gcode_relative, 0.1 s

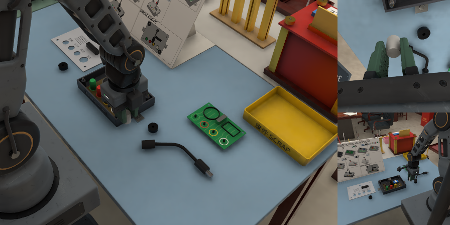R 346 30 92, 0 1 -100, 100 1 0, 22. Base. Camera 10 -482 787, 45 48 -75, 76 -65 4

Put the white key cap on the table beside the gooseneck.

G91 G1 X-0.8 Y-1.7 Z-14.3 A0.0 B0.0 C0.0 S0.2
